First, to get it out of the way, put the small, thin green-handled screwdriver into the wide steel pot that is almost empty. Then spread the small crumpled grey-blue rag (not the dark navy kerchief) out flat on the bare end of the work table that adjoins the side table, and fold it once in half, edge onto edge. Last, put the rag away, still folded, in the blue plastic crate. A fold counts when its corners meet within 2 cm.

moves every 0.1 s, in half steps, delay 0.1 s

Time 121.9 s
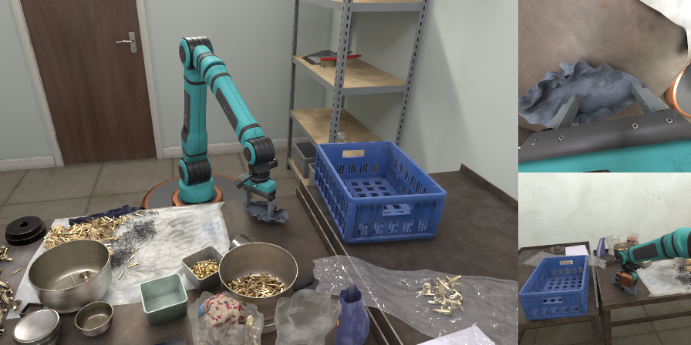C527 R502683528500600500422500562099

hold
hold
hold
hold
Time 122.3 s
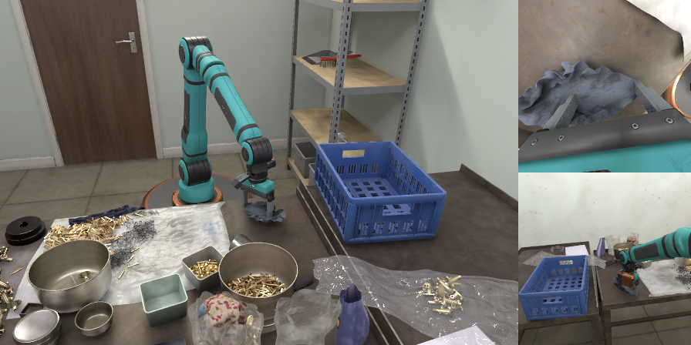C527 R501683528500600500422500562100

R496472503
R499442497501504503500
R513408480499520502500
R526394462500538500500
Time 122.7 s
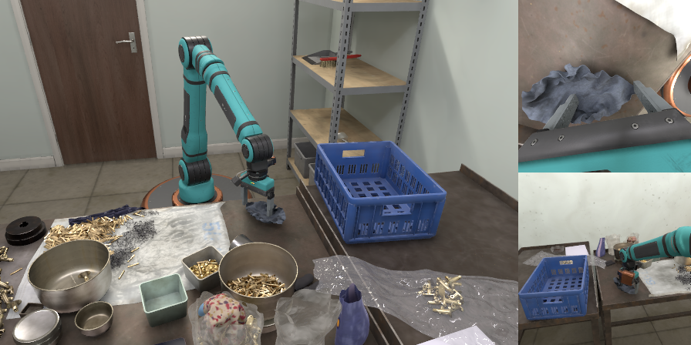C527 R501678527499600501422499563100

R538404443498552499500
R538424439498556499500
R527452456498542499500
R515476476
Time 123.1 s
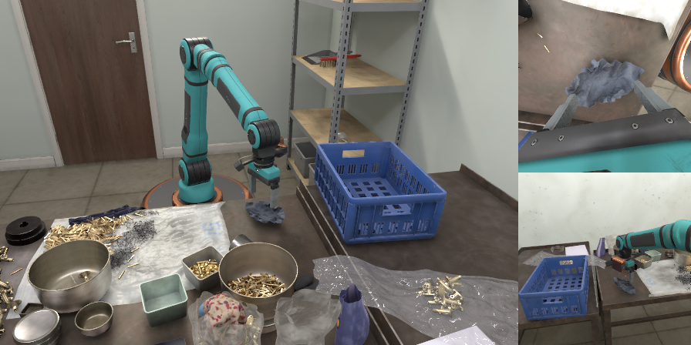C527 R507664519500600500442500582100

hold
hold
hold
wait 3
R501500503500524500460
